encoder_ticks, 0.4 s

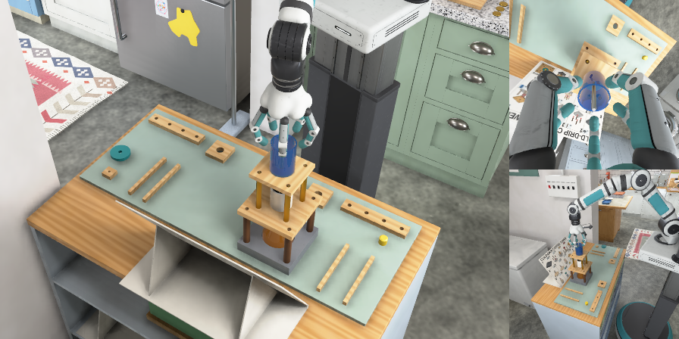R joints -31 35 83 0 64 -45, 577 318 376, -3 -2 -100, 23 97 -2, 68, tips 0 -42 147, 39 -13 147, 25 33 146, -25 35 147, -41 -13 146. Torso joints 933. Base. Camera 1360 1018 1333, -50 -50 -71, -72 69 2
1690,2452,2988,2049,2772,1532,68,0,-42,147,39,-13,147,25,33,146,-25,35,147,-41,-13,146,933,0,0,2048

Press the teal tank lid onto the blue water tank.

1690,2448,2986,2049,2778,1532,70,0,-43,147,40,-13,147,25,34,146,-25,35,147,-41,-14,146,933,0,0,2048
